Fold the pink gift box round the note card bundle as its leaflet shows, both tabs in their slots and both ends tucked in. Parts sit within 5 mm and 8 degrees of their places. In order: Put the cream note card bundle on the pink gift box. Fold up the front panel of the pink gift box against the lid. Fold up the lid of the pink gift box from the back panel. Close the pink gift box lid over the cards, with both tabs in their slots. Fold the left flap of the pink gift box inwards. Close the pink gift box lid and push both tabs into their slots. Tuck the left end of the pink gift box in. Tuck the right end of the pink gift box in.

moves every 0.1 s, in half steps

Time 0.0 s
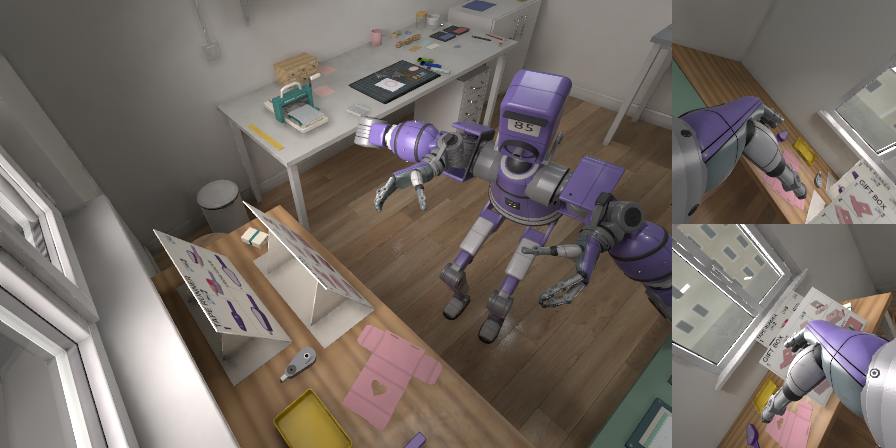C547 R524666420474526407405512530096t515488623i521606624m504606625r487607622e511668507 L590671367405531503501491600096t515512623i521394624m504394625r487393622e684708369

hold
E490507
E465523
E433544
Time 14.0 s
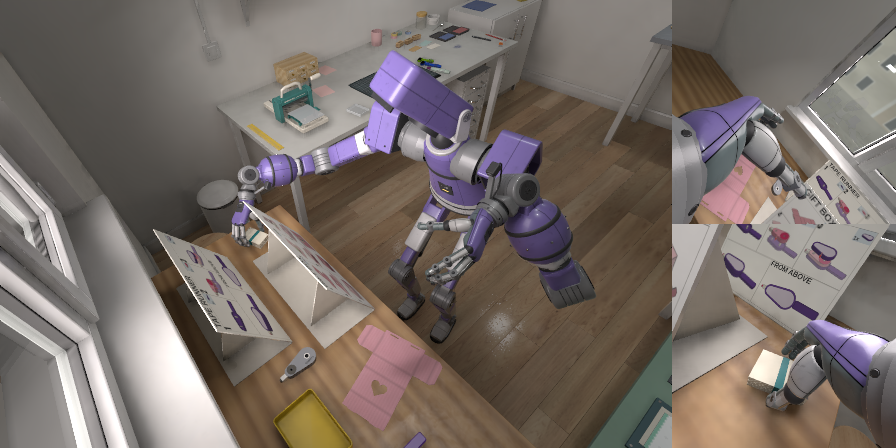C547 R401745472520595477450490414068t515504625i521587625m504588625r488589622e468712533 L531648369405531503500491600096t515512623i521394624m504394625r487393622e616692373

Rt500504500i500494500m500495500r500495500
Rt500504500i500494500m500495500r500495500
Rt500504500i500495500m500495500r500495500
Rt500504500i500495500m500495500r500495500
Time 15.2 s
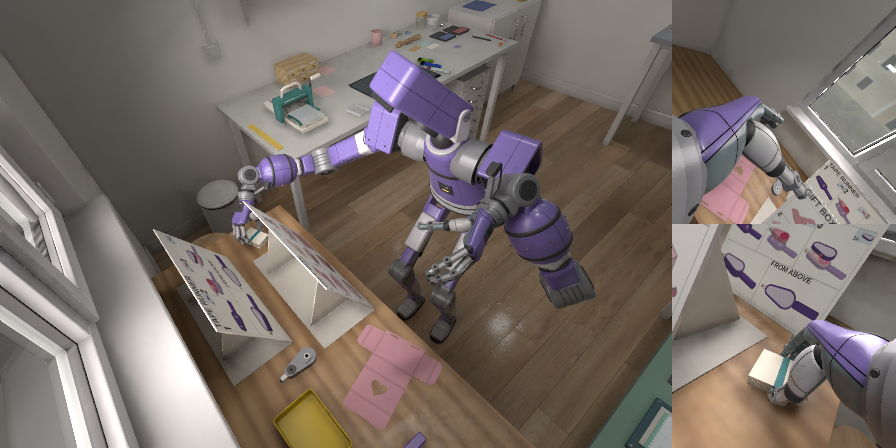C547 R401745472520595477450490414050t516511625i521577625m504577625r487576622e468712534 L531648369405531503500491600096t515512623i521394624m504394625r487393622e616692373

Rt500519498i500489499m500494499
hold
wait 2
R501488503
R502466505
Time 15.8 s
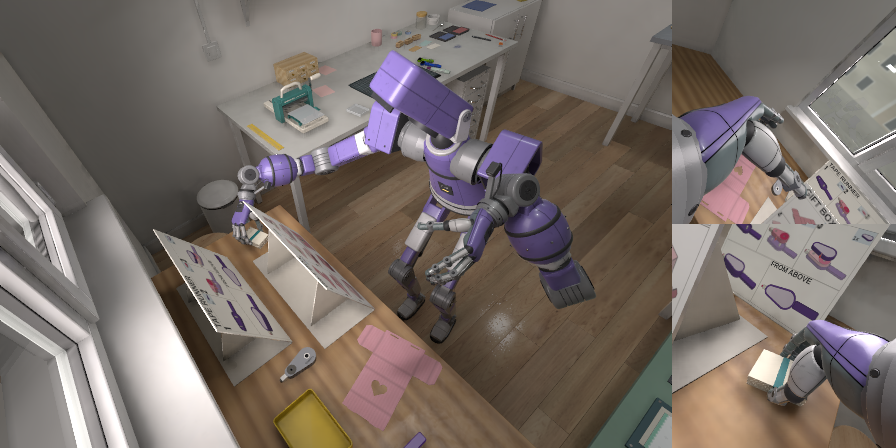C547 R401745472520595477450490414050t516511625i521576626m504576625r487576621e468712534 L531648369405531503500491600096t515512623i521394624m504394625r487393622e616692373

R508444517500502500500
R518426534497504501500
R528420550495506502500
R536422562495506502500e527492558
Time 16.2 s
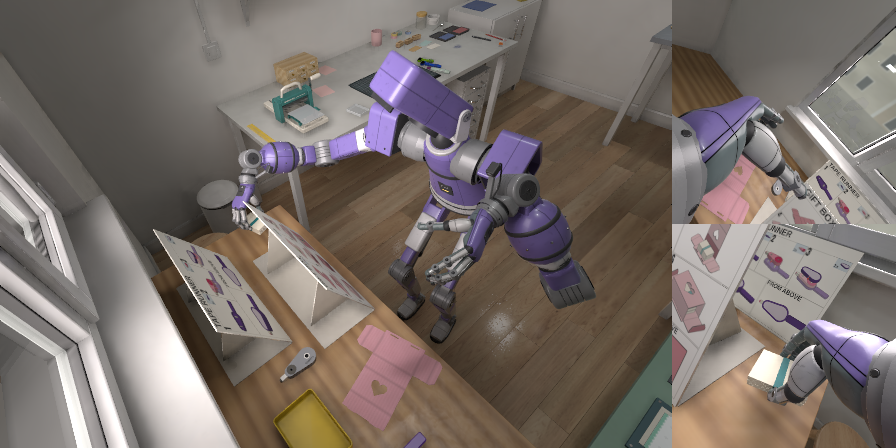C547 R405730479518595475447488416050t516511625i521576626m504576625r487576621e470709543 L531648369405531503501491600096t515512623i521394624m504394625r487393622e616692373

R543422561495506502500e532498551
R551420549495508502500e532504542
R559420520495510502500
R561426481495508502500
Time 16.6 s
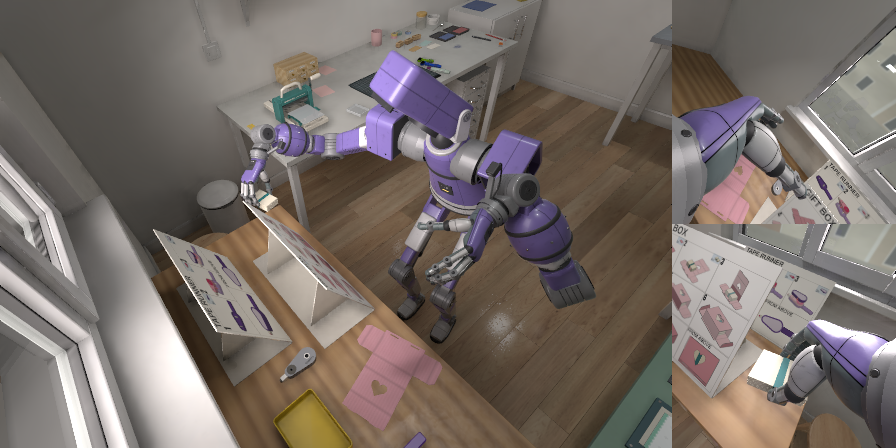C547 R414715489514594470443483419050t516511625i521576626m504576625r487576621e477710552 L531648369405531503501491600096t515512623i521394624m504394625r487393622e616693373

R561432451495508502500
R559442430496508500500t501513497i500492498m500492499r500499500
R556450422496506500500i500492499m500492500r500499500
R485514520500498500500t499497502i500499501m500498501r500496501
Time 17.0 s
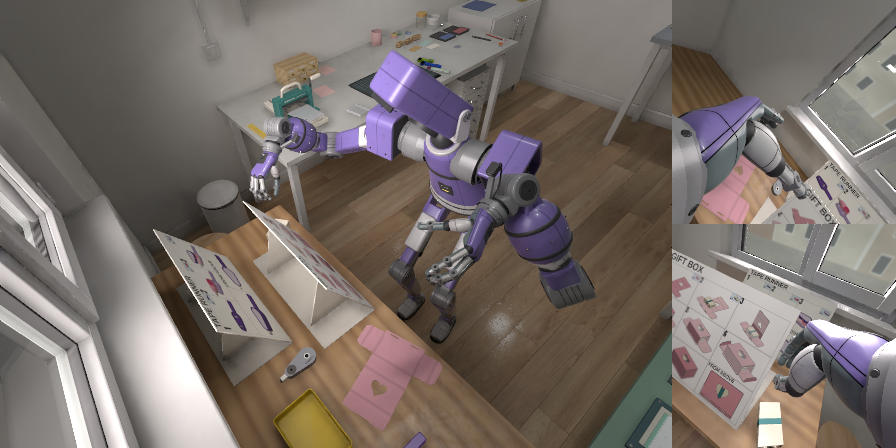C547 R429699474510594466438479424014t516534621i521561623m504566624r488573621e475708552 L531648369405531503500491600096t515512623i521394624m504394625r487393622e616692372

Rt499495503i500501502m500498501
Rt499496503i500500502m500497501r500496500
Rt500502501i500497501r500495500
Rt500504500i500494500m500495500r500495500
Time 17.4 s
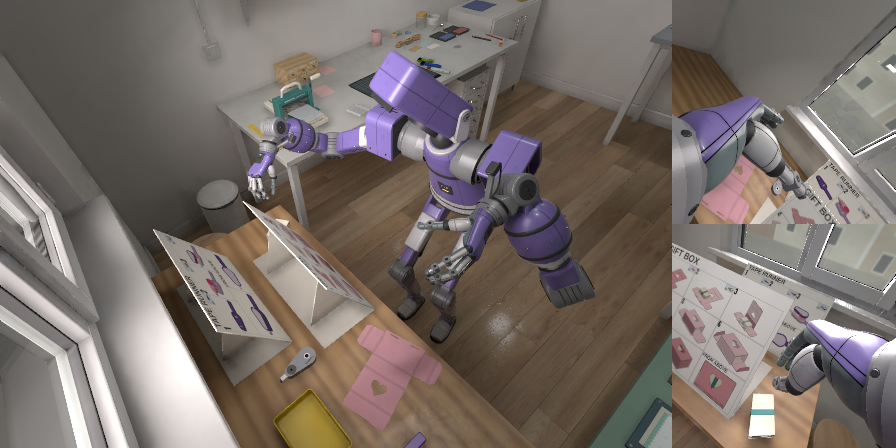C547 R423704482511594467440480423018t515530624i521562626m504564625r488569622e477709553 L531648369405531503500492600096t515512623i521394624m504394625r487393622e616692373

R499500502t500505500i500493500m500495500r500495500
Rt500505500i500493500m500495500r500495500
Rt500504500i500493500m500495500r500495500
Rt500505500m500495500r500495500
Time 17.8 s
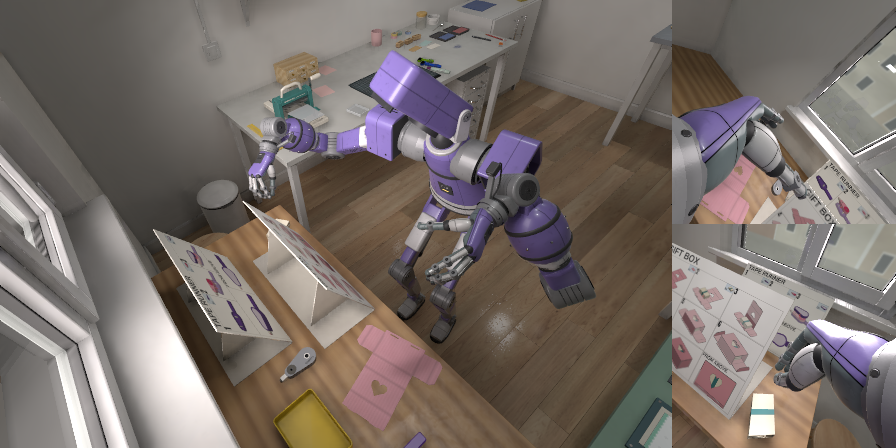C547 R423704482511594467440480423005t515535625i521554626m504558625r488562622e477709553 L531648369405531503500491600096t515512623i521394624m504394625r487393622e616692373

R500504500500506500500t499497500i500509500m500503500r500499500
R499516502501522498500t499490500i500512499m500511500r500507500
R500530504502540496500t500484500i500519500m500517500r500510500
R499538506503552497500t500482500i500519500m500518500r500515500
